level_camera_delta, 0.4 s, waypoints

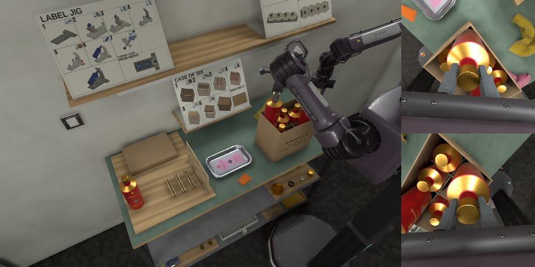R 541 835 977, 0 100 0, 95 0 -32, 31. L 343 835 976, 0 100 0, 31 0 95, 32. Base. Camera 1214, -3 75 67, 100 4 0

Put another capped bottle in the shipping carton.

R501508499500500500469 L500508500500500500468 B500500500
